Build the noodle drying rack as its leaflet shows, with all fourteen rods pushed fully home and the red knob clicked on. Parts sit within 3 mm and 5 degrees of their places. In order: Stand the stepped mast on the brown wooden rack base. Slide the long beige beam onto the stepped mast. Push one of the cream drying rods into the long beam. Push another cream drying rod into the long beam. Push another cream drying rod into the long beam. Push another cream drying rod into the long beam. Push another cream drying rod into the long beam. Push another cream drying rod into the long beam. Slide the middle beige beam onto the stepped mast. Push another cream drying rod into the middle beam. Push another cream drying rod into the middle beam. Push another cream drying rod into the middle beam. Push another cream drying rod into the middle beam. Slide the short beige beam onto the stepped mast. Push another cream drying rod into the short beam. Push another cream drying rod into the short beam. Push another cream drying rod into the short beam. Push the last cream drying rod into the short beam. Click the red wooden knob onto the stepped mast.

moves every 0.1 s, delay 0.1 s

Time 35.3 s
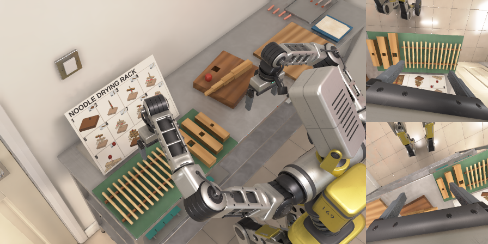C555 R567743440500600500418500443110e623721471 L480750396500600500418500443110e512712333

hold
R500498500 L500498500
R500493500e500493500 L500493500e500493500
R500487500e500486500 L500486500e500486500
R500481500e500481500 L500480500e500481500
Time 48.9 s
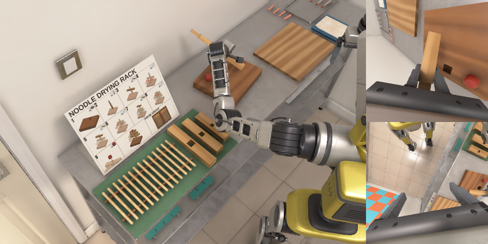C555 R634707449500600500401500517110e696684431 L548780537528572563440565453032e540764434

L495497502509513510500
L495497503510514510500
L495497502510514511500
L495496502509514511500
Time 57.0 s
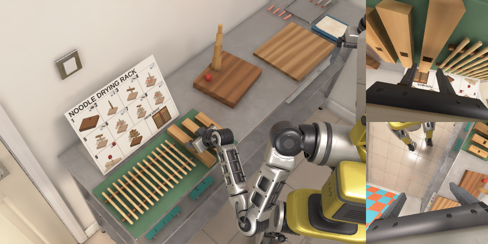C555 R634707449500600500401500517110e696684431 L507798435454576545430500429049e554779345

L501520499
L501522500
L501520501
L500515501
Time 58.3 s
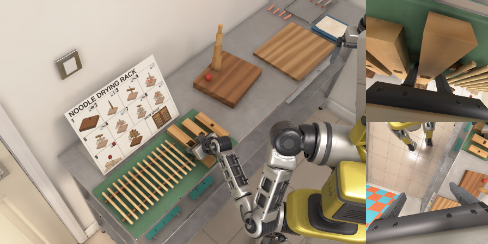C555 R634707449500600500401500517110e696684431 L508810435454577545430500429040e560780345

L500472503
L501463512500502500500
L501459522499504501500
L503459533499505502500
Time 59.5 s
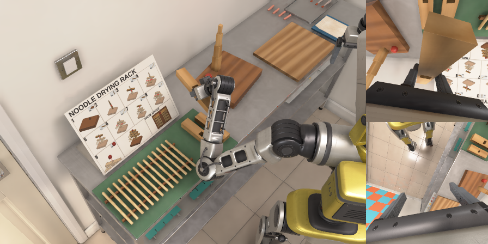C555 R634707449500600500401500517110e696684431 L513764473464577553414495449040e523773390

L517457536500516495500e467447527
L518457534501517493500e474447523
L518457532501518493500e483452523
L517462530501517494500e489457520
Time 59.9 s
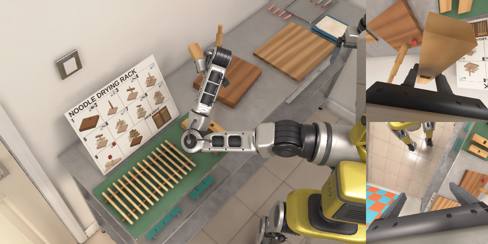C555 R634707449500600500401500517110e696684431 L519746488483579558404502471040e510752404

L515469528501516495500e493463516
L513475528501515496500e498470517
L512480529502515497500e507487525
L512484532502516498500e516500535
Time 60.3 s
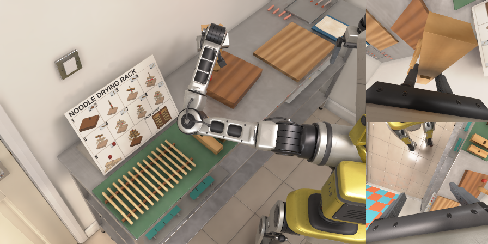C555 R634707449500600500401500517110e696684431 L525733500502580560401508493040e506735412

L514489537502518500500
L514492539503520502500
L514496540503520502500
L512499540504519502500
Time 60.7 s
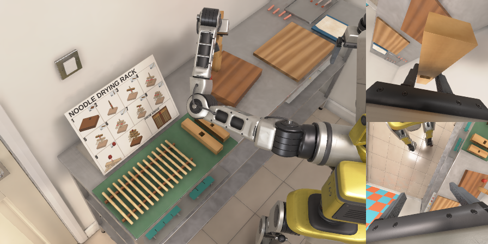C555 R634707449500600500401500517110e696684431 L530729515519579559402507521040e515734428

L511500540504519503500
L510501539503519503500
L510504537503518503500
L510508532503516502500
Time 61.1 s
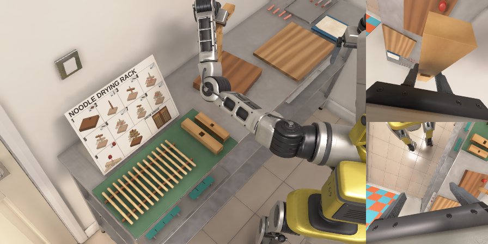C555 R634707449500600500401500517110e696684431 L535729532532578554412503548040e526728442

L507513521503510502500
L503516509502504501500
L500512502
L500504500500501500500
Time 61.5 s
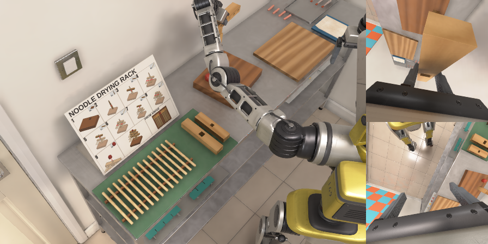C555 R634707449500600500401500517110e696684431 L537735539538577552419500558040e533723448

hold
L501499500500500500500
L500501500
L499508499502499498500
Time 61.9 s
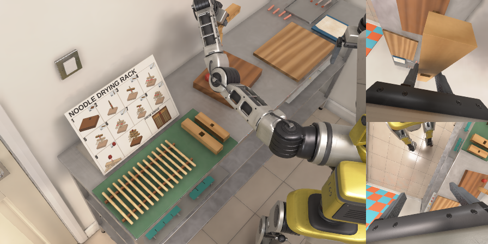C555 R634707449500600500401500517110e696684431 L537735539538577552419500559040e534724448

L500516498504499497500
L499528498
L499537499501500499500
L499542500
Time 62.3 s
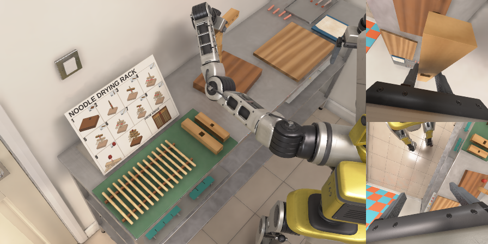C555 R634707449500600500401500517110e696684431 L537744538539574555419500558040e530732445

L499542500
L500534499
L501523499
L501511499
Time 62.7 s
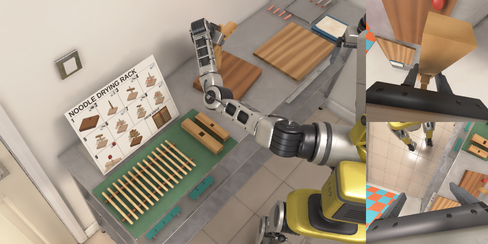C555 R634707449500600500401500517110e696684431 L537760538540574555419501558040e529741441

hold
hold
L500499500
L500500500
L500501501501500500500
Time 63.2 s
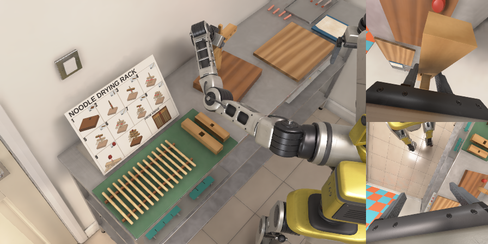C555 R634707449500600500401500517110e696684431 L537762538540574555419500558040e529742441

L500503501501501500500
L500504501
L500505501
L501505500
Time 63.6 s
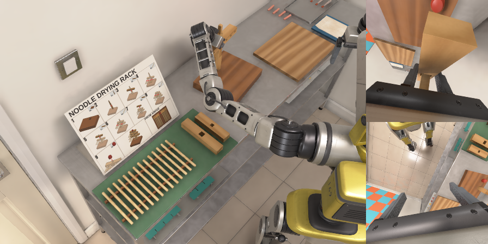C555 R634707449500600500401500517110e696684431 L537764539540573555419500559040e530743441

L501505500
L500504500
L500504499
hold
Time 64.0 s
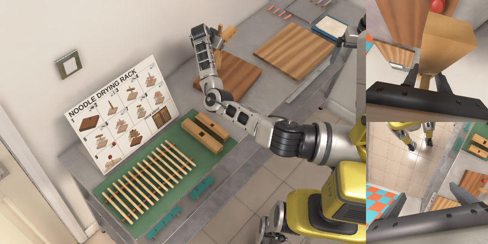C555 R634707449500600500401500517110e696684431 L537766539540573555419500559040e530743440

hold
hold
hold
L500509500
L500519500
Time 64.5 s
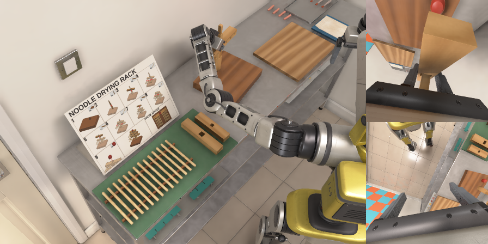C555 R634707449500600500401500517110e696684431 L537766539540573555419500559040e530744440

L500526500
L499525500
L499520500
L500514500500500500514
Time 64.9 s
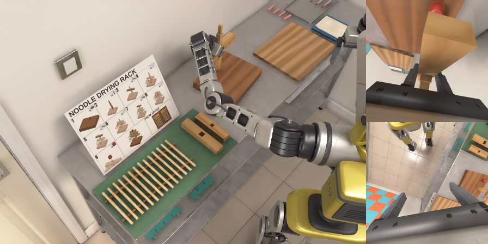C555 R634707449500600500401500517110e696684431 L537776539540573555419500559040e531748439

hold
L500503500
L500501500
L500499499
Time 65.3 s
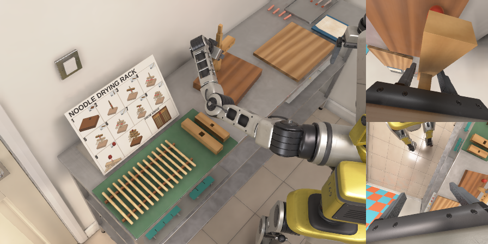C555 R634707449500600500401500517110e696684431 L537780539540573555419500559054e531749439

L496492493
L490484486500499500500
L484478478500497500500e476498478
L479476472499494499500
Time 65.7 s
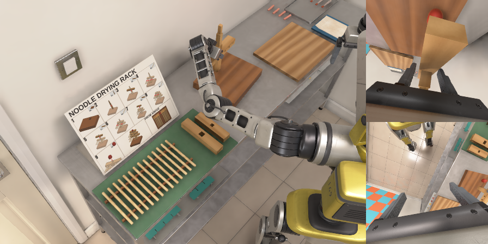C555 R634707449500600500401500517110e696684431 L535776536540573555419500558054e528749436

L474480466499489499500
L471486462498484500500
L472492460498483500500
L476495460498483499500e479500455
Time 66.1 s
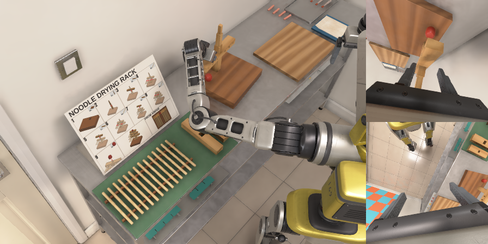C555 R634707449500600500401500517110e696684431 L524768522531574560411501545054e515748420

L480500459498483499500e493517461
L481506457498482500500e500526462
L481511455498482500500e504527460
L481514453498482500463e508527460
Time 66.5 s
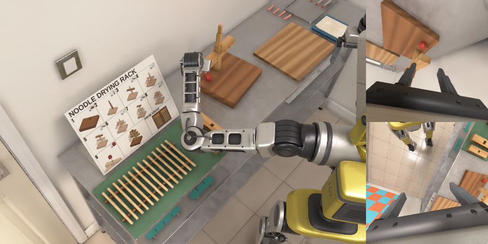C555 R634707449500600500401500517110e696684431 L514768502513576564402502517054e510755398

L482517452497481499500
L485520451497481499500
L487521451497481500500
L488522450497481500500
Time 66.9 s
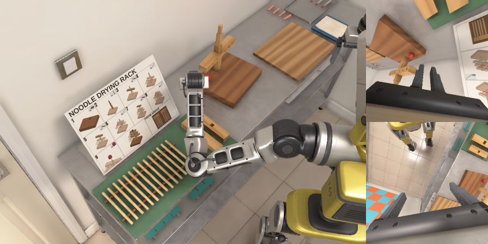C555 R634707449500600500401500517110e696684431 L508775482496577563400503491017e516766381

L488522450498481500500
L487521449498481500500
L488521449497481499500
L489522450497481499500
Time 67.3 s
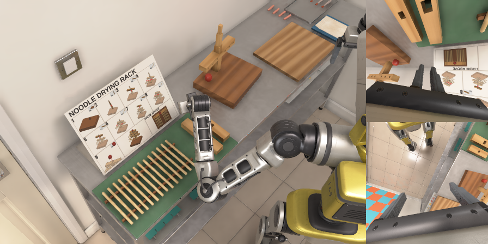C555 R634707449500600500401500517110e696684431 L503782463481579559406502467017e525772368

L489522450497481500500
L488522450498481500500
L488522452498482500500
L488523455498484500500
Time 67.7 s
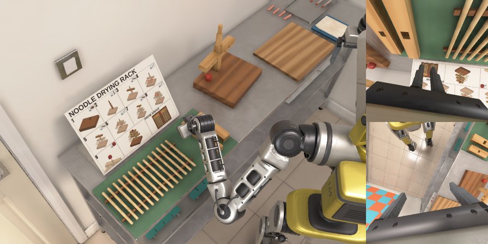C555 R634707449500600500401500517110e696684431 L498791442467581549418501442017e539776353

L492524468498489500500
L495522482499494500500
L498514493499497500500
hold
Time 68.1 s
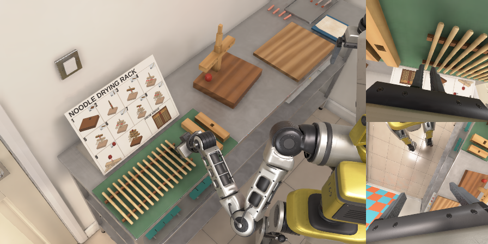C555 R634707449500600500401500517110e696684431 L495800428459581541429500429017e550777345

hold
hold
L501510501
L501519501500500499500
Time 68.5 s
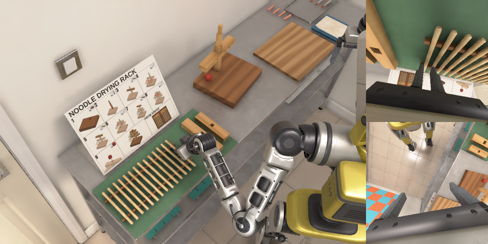C555 R634707449500600500401500517110e696684431 L495802427459582540430500428017e552778345

L501521500
L501516500
L501509500
hold
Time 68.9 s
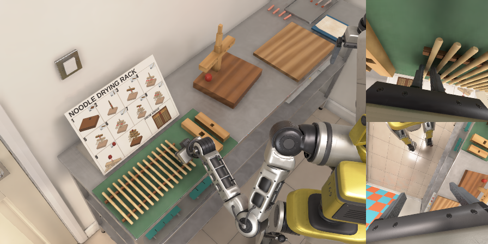C555 R634707449500600500401500517110e696684431 L495809427459582540430500428017e554779345

hold
L500500500500500500483
hold
hold
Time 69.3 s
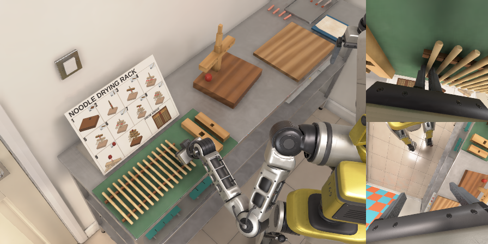C555 R634707449500600500401500517110e696684431 L495810427459582540430500428009e554779345

hold
L500498501
L501489502
L504478506501500499500
L514473518503499497500
